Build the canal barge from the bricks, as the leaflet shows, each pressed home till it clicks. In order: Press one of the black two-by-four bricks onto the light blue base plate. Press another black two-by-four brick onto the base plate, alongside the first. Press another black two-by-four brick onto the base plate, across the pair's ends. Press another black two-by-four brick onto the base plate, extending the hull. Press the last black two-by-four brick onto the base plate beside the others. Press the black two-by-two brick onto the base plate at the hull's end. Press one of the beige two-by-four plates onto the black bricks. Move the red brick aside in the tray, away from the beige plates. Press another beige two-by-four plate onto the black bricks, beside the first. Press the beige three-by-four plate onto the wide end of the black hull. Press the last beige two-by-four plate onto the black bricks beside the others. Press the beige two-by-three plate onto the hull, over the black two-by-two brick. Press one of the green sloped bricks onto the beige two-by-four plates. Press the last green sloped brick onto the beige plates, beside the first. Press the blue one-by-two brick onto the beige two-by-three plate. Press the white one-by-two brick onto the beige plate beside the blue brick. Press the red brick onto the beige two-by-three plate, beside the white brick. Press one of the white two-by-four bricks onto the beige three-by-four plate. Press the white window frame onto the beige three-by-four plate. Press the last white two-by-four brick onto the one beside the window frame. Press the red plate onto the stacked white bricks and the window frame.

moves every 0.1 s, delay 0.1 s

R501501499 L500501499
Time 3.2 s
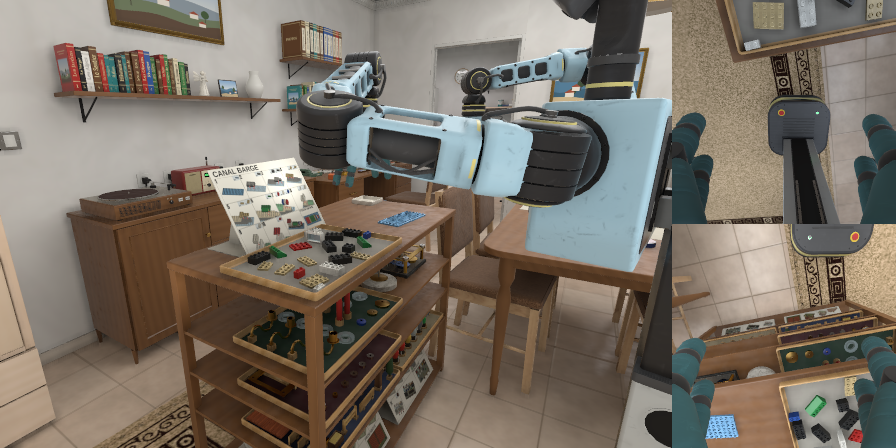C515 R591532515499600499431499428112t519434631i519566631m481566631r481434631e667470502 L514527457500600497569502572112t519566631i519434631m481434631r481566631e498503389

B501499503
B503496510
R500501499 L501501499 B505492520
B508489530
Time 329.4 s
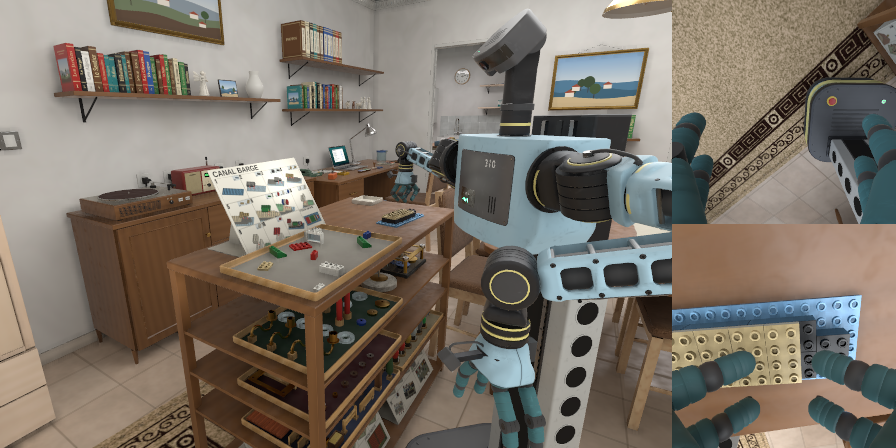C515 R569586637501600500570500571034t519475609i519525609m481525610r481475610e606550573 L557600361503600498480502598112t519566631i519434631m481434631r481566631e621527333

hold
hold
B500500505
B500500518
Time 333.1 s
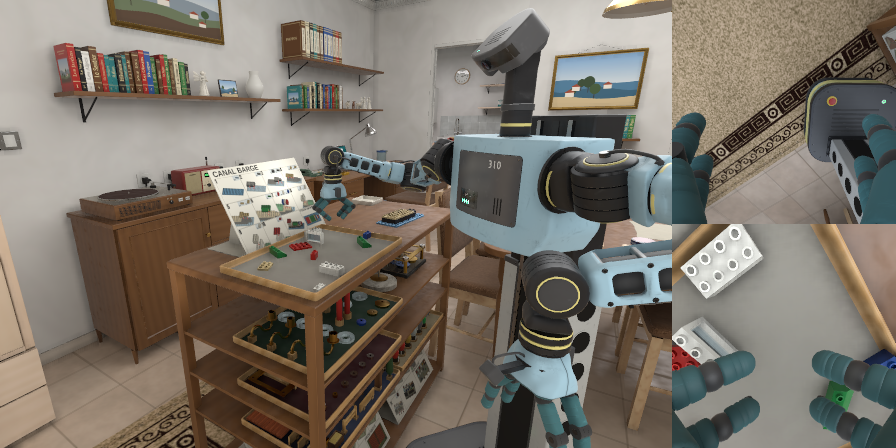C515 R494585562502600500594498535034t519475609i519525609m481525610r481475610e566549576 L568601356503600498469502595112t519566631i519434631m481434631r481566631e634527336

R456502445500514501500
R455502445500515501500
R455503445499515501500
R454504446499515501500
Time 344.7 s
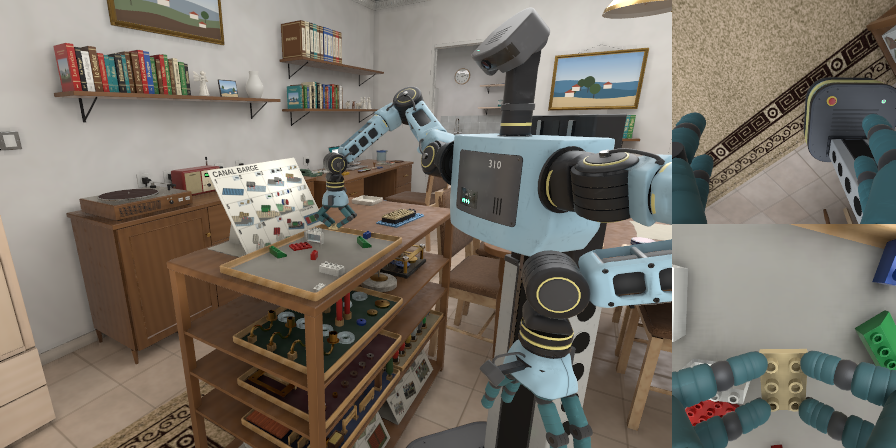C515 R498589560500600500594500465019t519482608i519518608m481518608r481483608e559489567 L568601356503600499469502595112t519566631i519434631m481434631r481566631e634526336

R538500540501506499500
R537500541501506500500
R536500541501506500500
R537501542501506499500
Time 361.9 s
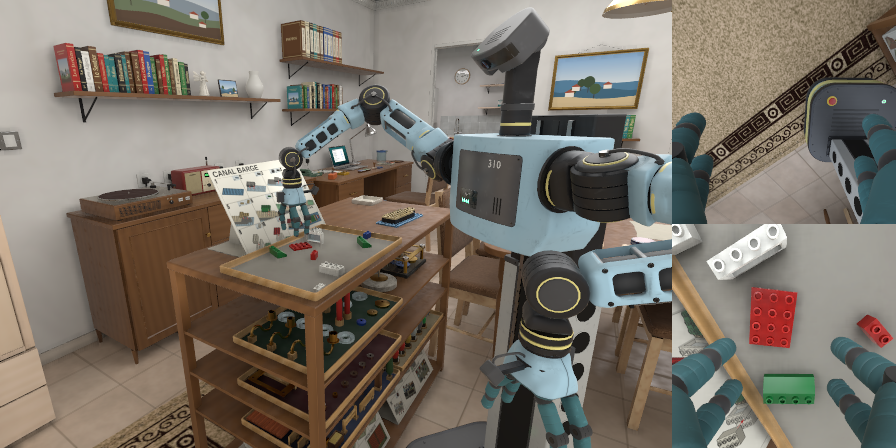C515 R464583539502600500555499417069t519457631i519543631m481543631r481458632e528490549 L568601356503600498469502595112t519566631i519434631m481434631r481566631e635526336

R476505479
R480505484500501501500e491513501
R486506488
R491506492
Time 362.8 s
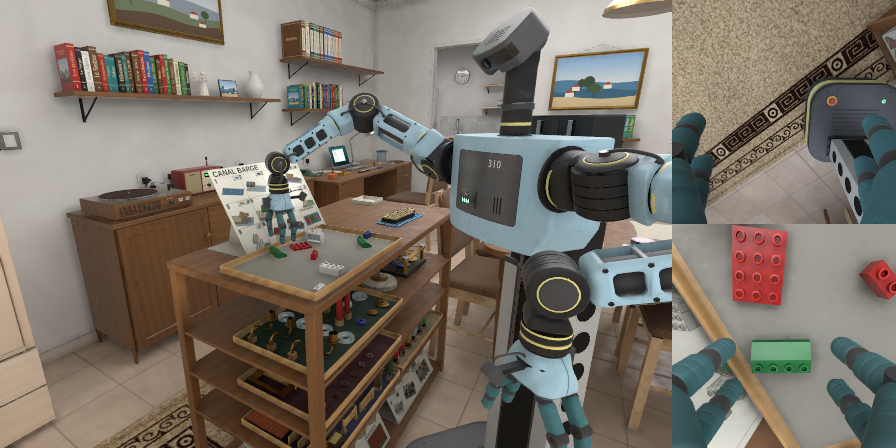C515 R455585531501600499554499416070t519457631i519543631m481543631r481458632e520495544 L568601356503600499469502595112t519566631i519434631m481434631r481566631e635526336

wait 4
R498501499
hold
hold
hold
R499502499t500501500i500499500m500499500
Rt500504500i500494500m500493500r500506500
R500504500t500501500i500499500m500499500r500500499
R500505500t500504500i500494500m500494500r500506500
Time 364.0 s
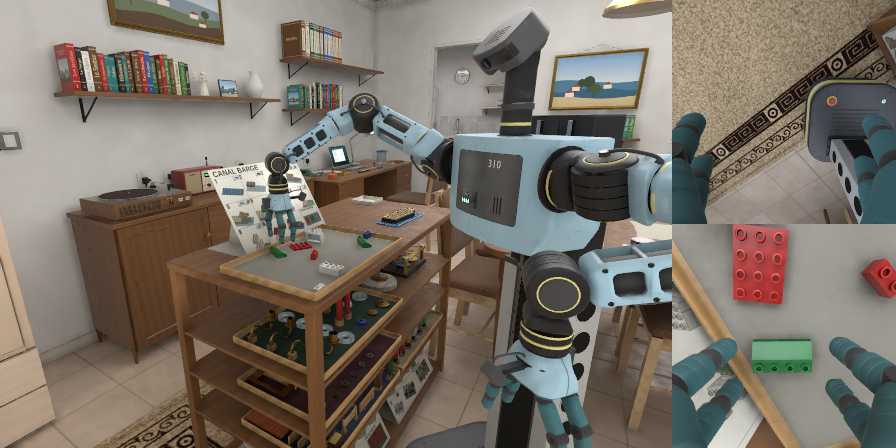C515 R455586531501600499554499416065t519459631i519540631m481540631r481460632e520496543 L568601356503600499469502595112t519566631i519434631m481434631r481566631e635526336

R501507500t500499500i500502500m500502500r500498500
R501508500
R500509499i500503500
R500509499
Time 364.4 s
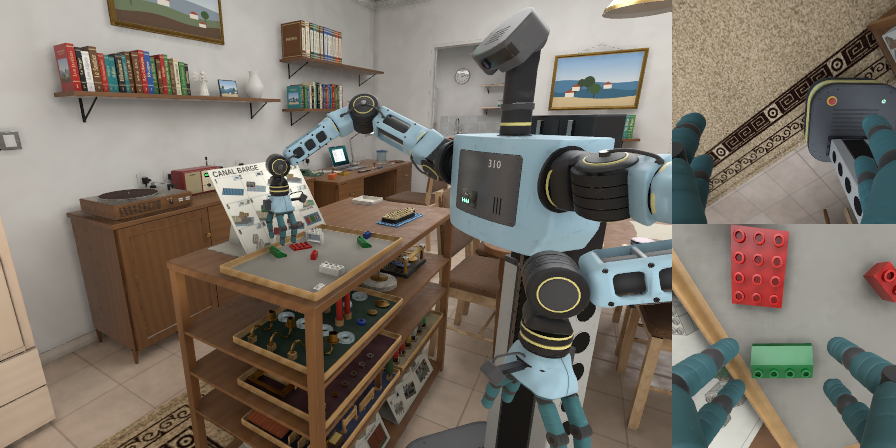C515 R456587531501600499554499416065t519459631i519540631m481540631r481460631e520496544 L568601356503600499469502595112t519566631i519434631m481434631r481566631e635526336

R499510498
R499510498
R499509498
R499509499
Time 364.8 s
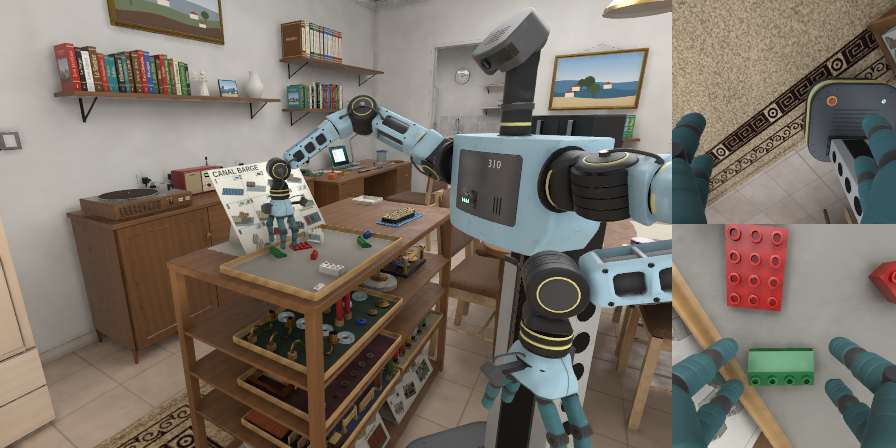C515 R456590531501600499554499416067t519458631i519541631m481541631r481459631e519497544 L568601356503600499469502595112t519566631i519434631m481434631r481566631e635526336

R499509499
R499509499
R499509499
R499509500
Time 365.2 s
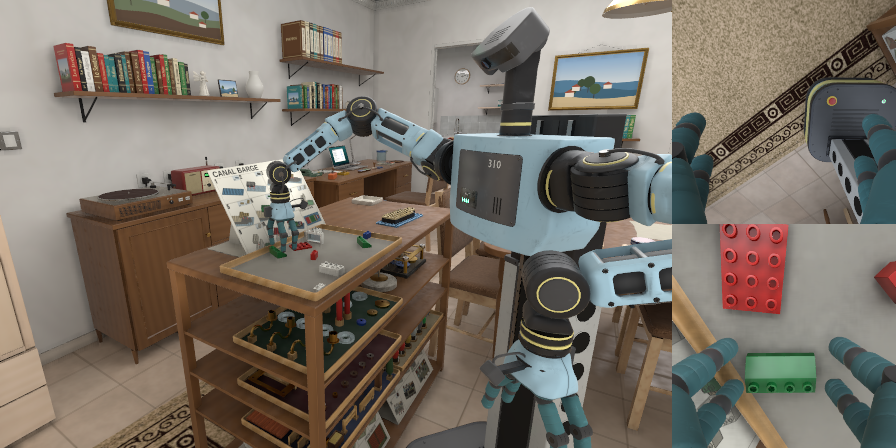C515 R456593531501600499554499416067t519458631i519541631m481541631r481459631e518498543 L568601356503600499469502595112t519566631i519434631m481434631r481566631e635526336

R499509500
R499509500
R498509500
R498509499
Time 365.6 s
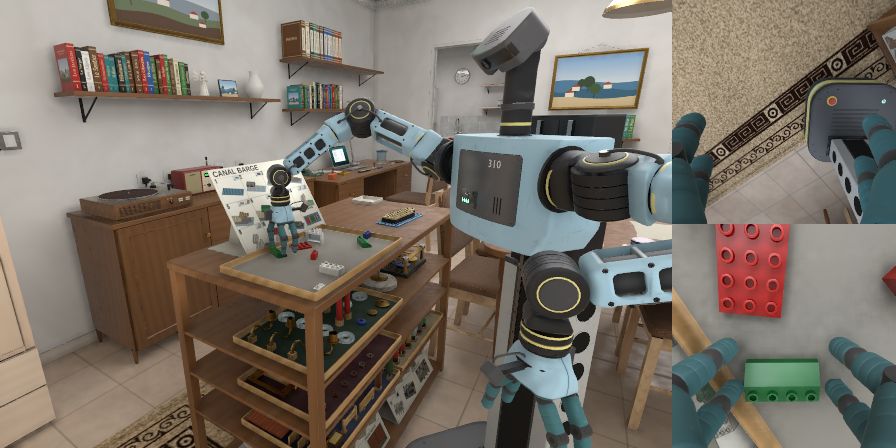C515 R456595532501600499554499416067t519458631i519541631m481541631r481459631e517499543 L568601356503600499469502595112t519566631i519434631m481434631r481566631e635526336

R499509499
R499508499
hold
hold
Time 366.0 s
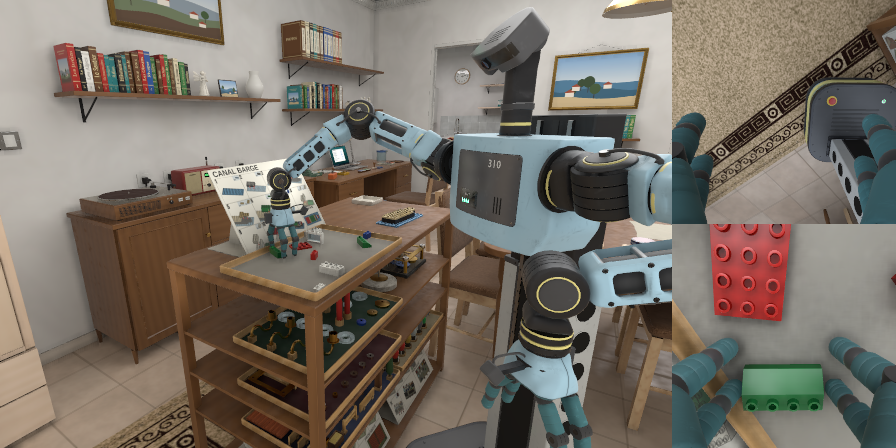C515 R456598532501600499554499416067t519458631i519541631m481541631r481459631e517501543 L568601356503600499469502595112t519566631i519434631m481434631r481566631e635526336

R499502499
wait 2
Rt500505500i500495500m500495500r500504500
hold
Rt500505500m500495500
Rt500503500i500497500m500496500r500505500
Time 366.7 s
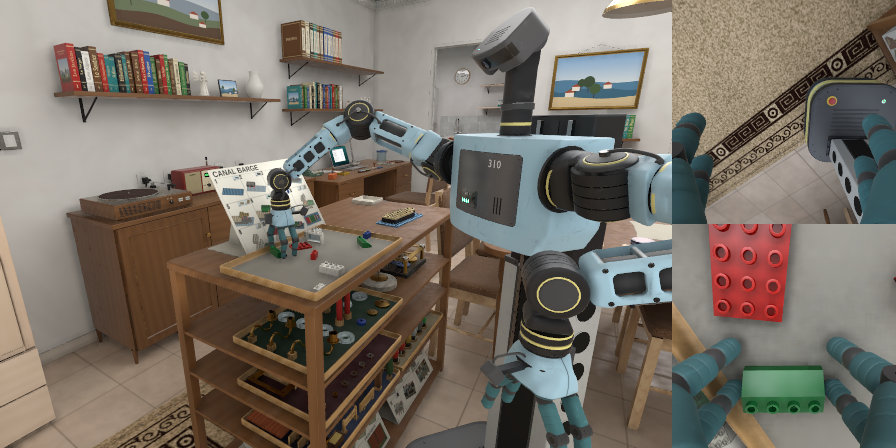C515 R456598532501600499554499416061t519462631i519538631m481539631r481460631e517501543 L568601356503600499469502595112t519566631i519434631m481434631r481566631e635526336

Ri500497500r500504500
Rt500507499i500489499m500489499r500512499
Rt500511498i500483497m500482497r500519497
Rt500499500i500501500m500498500r500504500
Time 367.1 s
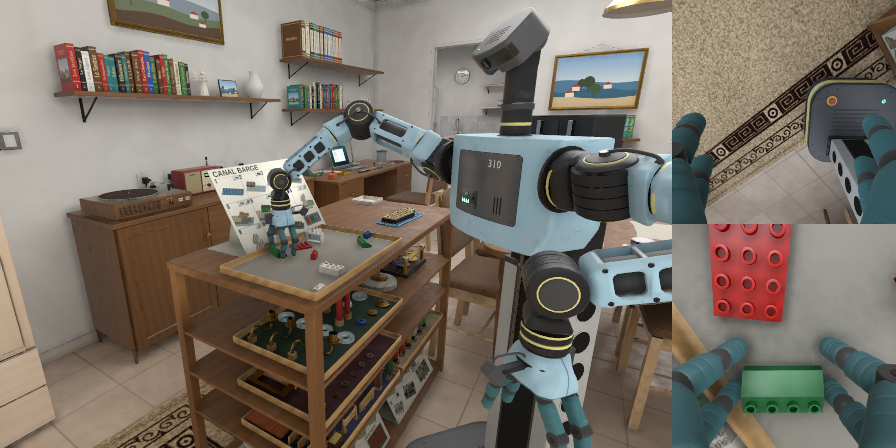C515 R456598532501600499554499416048t519467631i519532631m481537631r481461631e517501543 L568601356503600499469502595112t519566631i519434631m481434631r481566631e635526336

Rr500504500
Rm500498500r500505500
Rm500496500r500506500
hold
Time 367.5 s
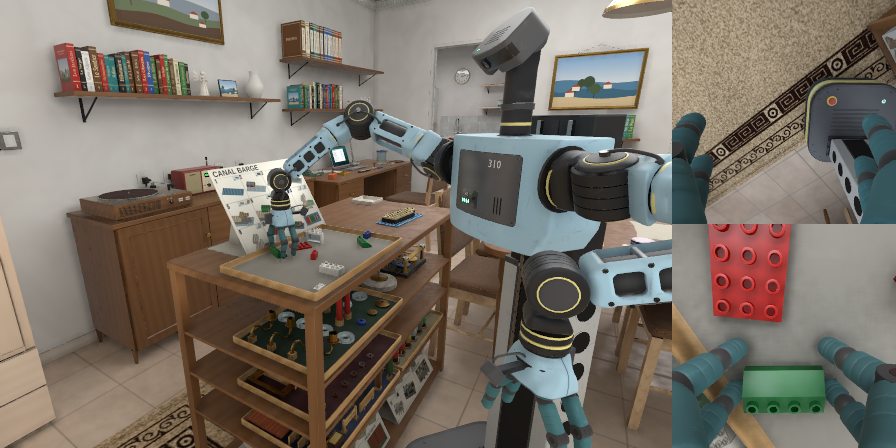C515 R456598532501600499554499416053t519465631i519534631m481538631r481461631e517501543 L568601356503600499469502595112t519566631i519434631m481434631r481566631e635526336

Rm500495500r500507500
Rm500494499r500508499
Rt500494500i500506500m500500499r500502500
Rr500501500
Ri500506500m500501500
Rr500499500
hold
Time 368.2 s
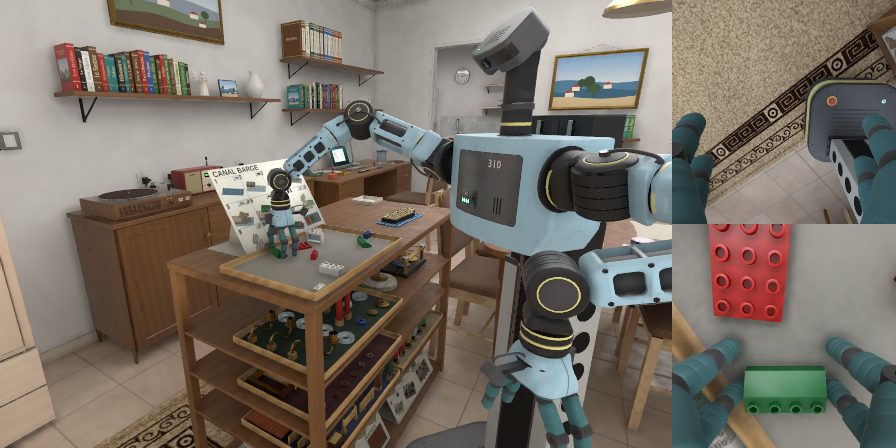C515 R456598532501600499554499416064t519460631i519539631m481540631r481462631e517501543 L568601356503600499469502595112t519566631i519434631m481434631r481566631e635526336

R499501498
R499500498r500498500
Rm500501500
R499499499r500498500
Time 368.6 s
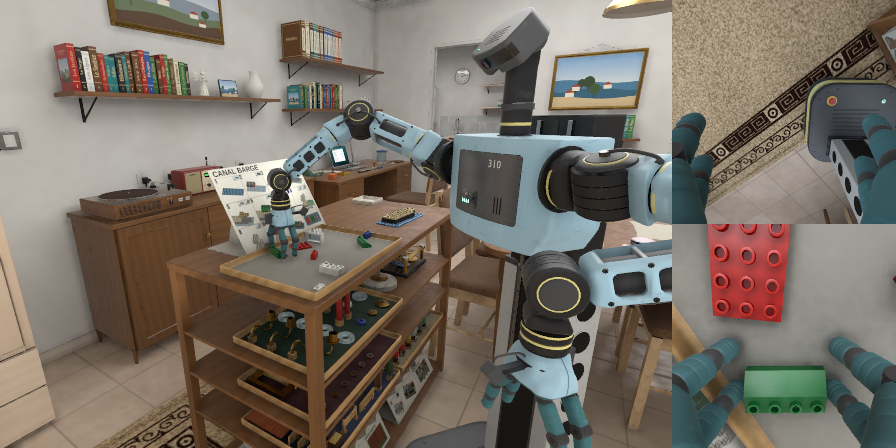C515 R456598532501600499554499416066t519459631i519541631m481540631r481461631e517501543 L568601356503600499469502595112t519566631i519434631m481434631r481566631e635526336

R499499499
hold
hold
Rt500505500i500496500m500495500r500505500
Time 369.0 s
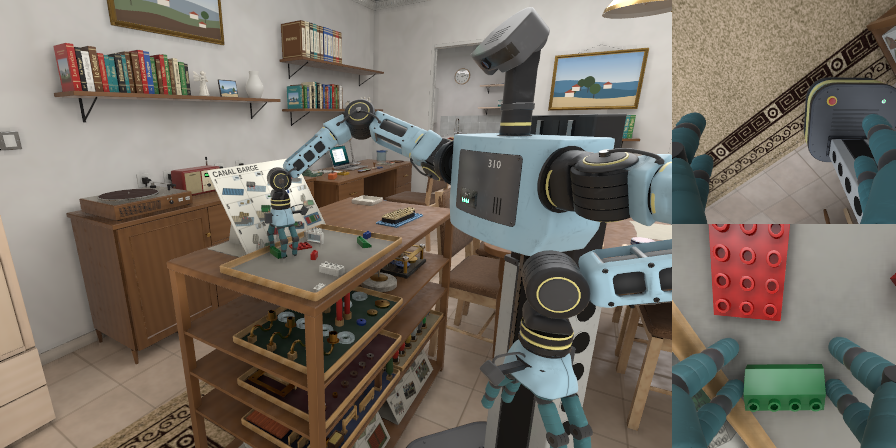C515 R456597532501600499554499416066t519459631i519541631m481541631r481459631e517500543 L568601356503600499469502595112t519566631i519434631m481434631r481566631e635526336

Ri500495500
Rt500505500m500495500
Rt500501500i500498500m500498500r500502500
Rt500506499i500491499m500489499r500511499
Rt500511498i500482497m500480497r500520497
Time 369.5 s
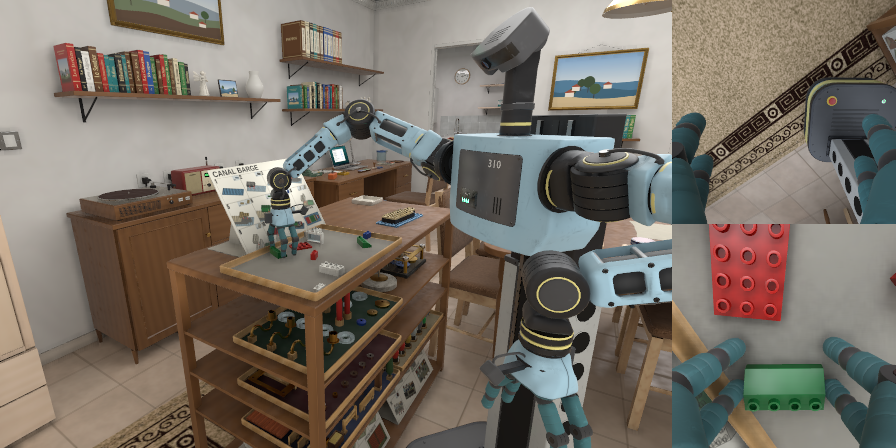C515 R456597532501600499554499416056t519464631i519537631m481539631r481461631e517500543 L568601356503600499469502595112t519566631i519434631m481434631r481566631e635526336

Rt500513498i500480496m500476496r500523496
Rt500497501i500504500m500497500r500503500
Rm500497500r500503500
Ri500513502m500496500r500504500
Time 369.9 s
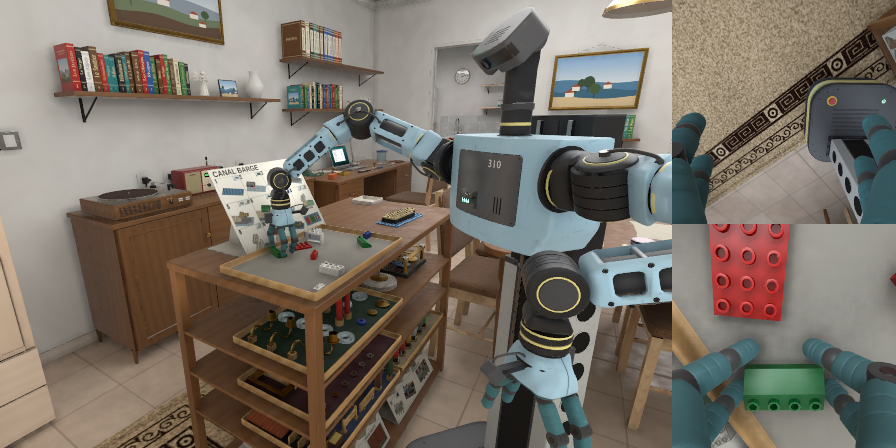C515 R456597532501600499554499416037t519471630i519524629m481538631r481462631e517500543 L568601356503600499469502595112t519566631i519434631m481434631r481566631e635526336

Rm500495500r500506500
Rm500494500
Rt500499500m500493500r500507500
Rm500492500r500508499
hold
Rm500491499r500509499
Rr500509499
Rt500503500i500497500m500496499r500504499
Rt500506499i500491499m500490499r500510499
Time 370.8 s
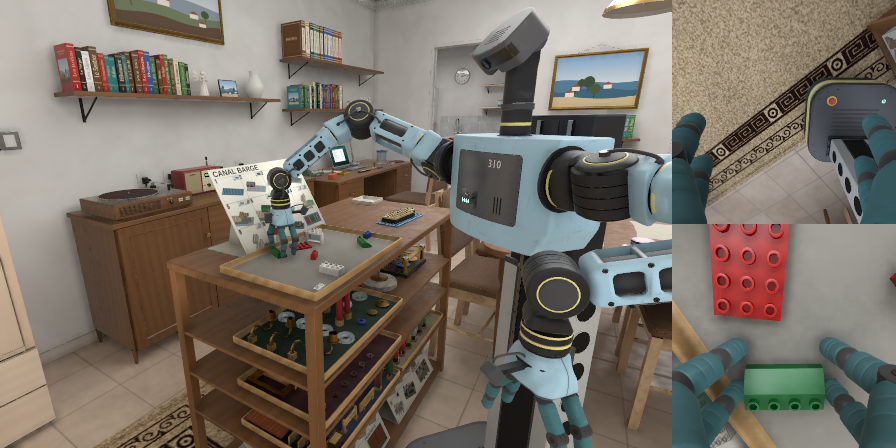C515 R456597532501600499554499416052t519465631i519534631m481538631r481462631e517500543 L568601356503600499469502595112t519566631i519434631m481434631r481566631e635526336

Rt500514497i500479496m500478496r500522496
Rt500520494i500470490m500466491r500534491
Rt500514497i500478493m500470493r500530493
Rt500490503i500514503m500493500r500507500
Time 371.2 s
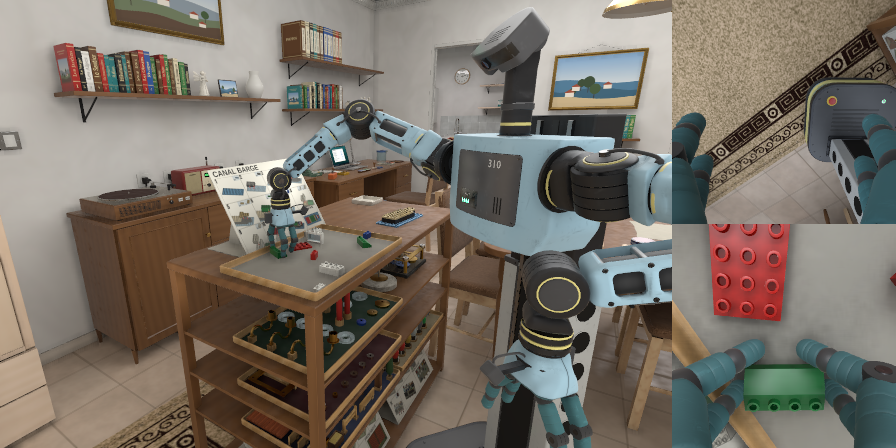C515 R456597532501600499554499416013t519482627i519512626m481537631r481463631e517500543 L568601356503600499469502595112t519566631i519434631m481434631r481566631e635526336

Rm500492500r500508500
Ri500522506m500491500r500509500
Rm500489499r500511499
Rm500487499r500512499
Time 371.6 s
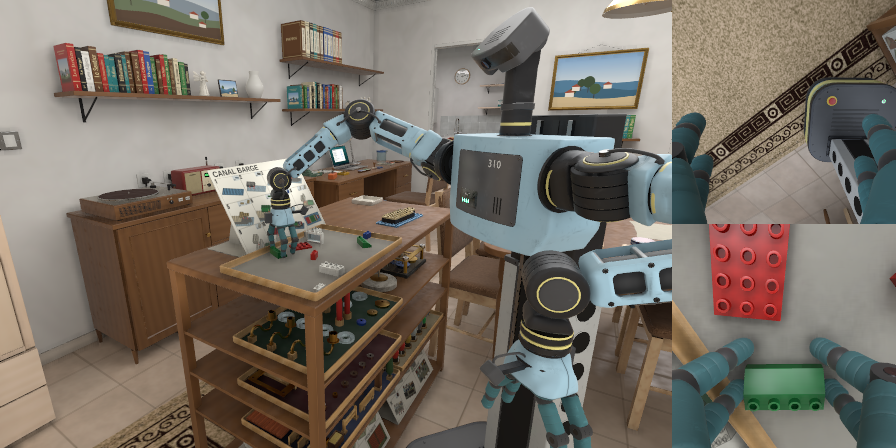C515 R456597532501600499554499416044t519469631i519529631m481538631r481462631e517500543 L568601356503600499469502595112t519566631i519434631m481434631r481566631e635526336

Rm500486499r500514499
Rm500485499r500515499
R499500499m500484498r500516498
R499498499m500483498r500517498
R499496499m500482498r500518498
R499493498m500480497r500519497
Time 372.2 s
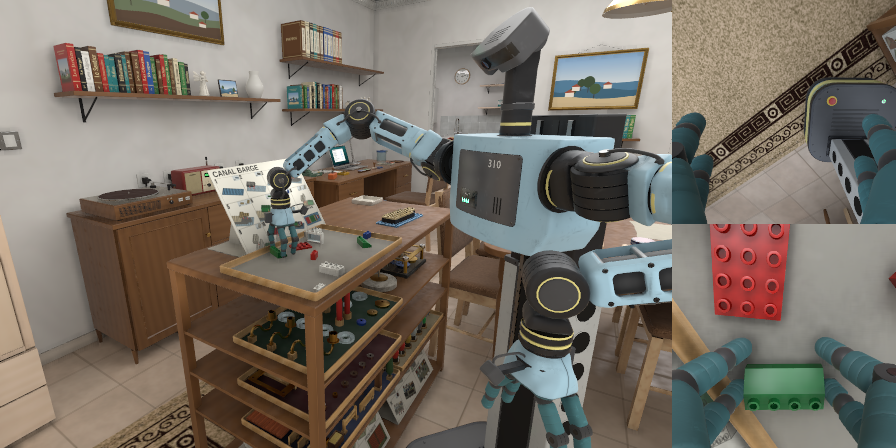C515 R456597532501600499554499416046t519469631i519531631m481537632r481463632e517500543 L568601356503600499469502595112t519566631i519434631m481434631r481566631e635526336

R499490498m500479497r500521497
R499488497m500478496r500522496
R500487497m500477496r500523496
R501488497m500476495r500524495
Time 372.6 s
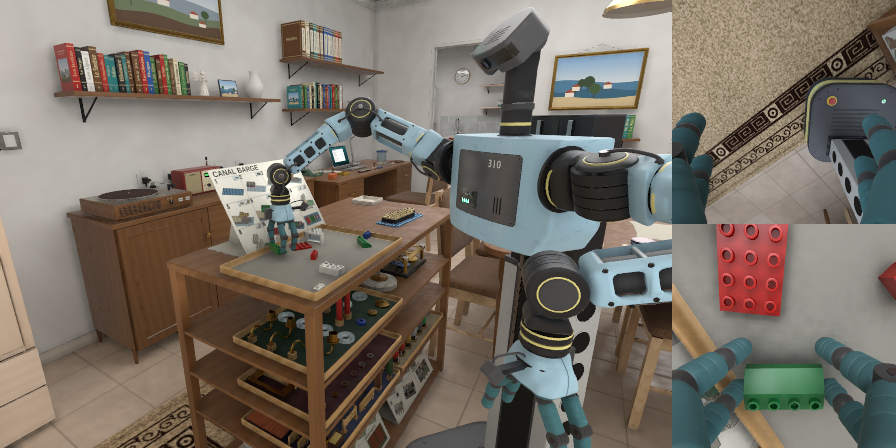C515 R456593531501600499554499416046t519469631i519531631m481537632r481463632e518498543 L568601356503600499469502595112t519566631i519434631m481434631r481566631e635526336

R501491497m500475495r500525495
Rr500526495
Rm500473494r500527494
Rr500528494
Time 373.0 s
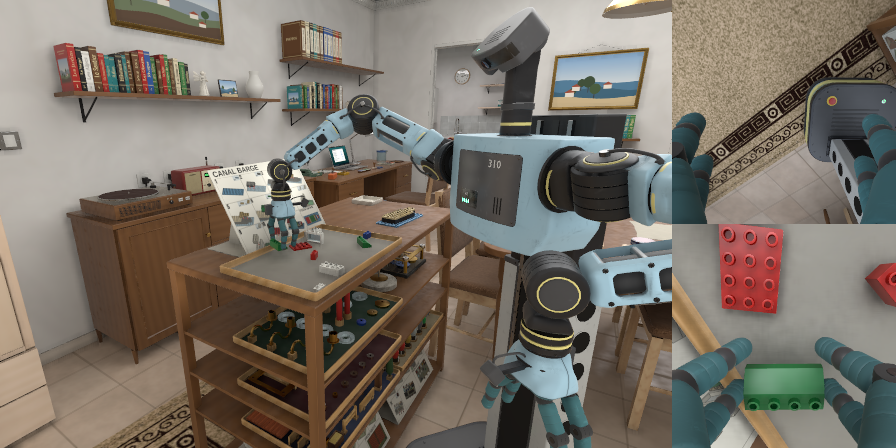C515 R457591531501600499554499416046t519469631i519531631m481537632r481463632e519497543 L568601356503600499469502595112t519566631i519434631m481434631r481566631e635526336

Rm500471493r500529493
Rr500530493
Rm500469492r500531492
R499500499r500532492
R499498499m500468491r500533491
R499495500m500467490r500534490
R500492501m500466490r500535490
R502489503m500465489r500536489
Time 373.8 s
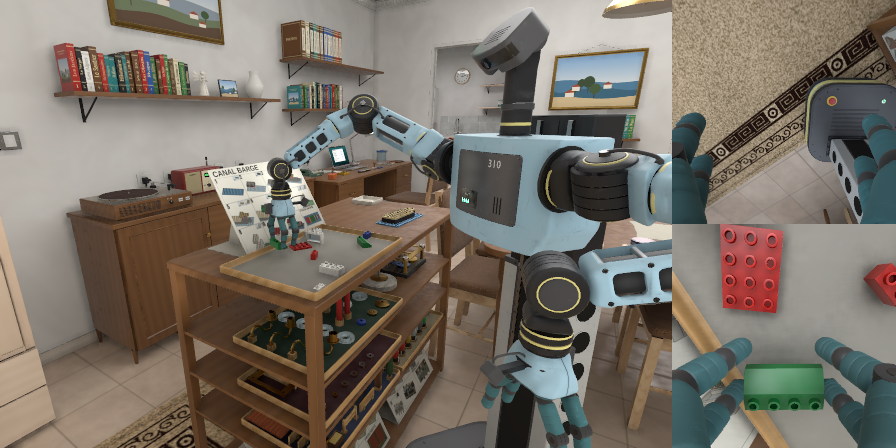C515 R457590531501600499554499416046t519469631i519531631m481537632r481463632e519496544 L568601356503600499469502595112t519566631i519434631m481434631r481566631e635526336

R505488505m500464489r500537489
R509488509500499500500m500464488r500537488
R514489514500498500500m500463488r500538487
R518491519500497500500m500462487r500539487
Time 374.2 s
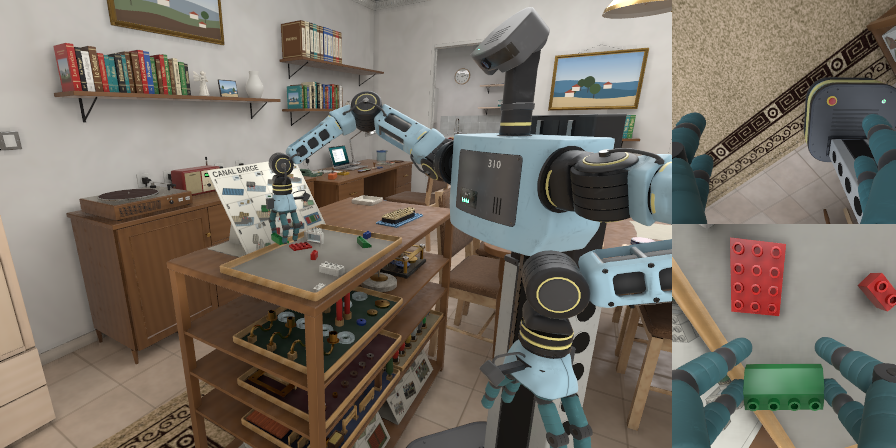C515 R458586532501600499554499416046t519469631i519531631m481536632r481463632e522494545 L568601356503600499469502595112t519566631i519434631m481434631r481566631e635526336

R521493523500495499500m500461487r500540486
R525495526501492499500
R529496528501489499500m500460486r500541486
R532497531501487499500
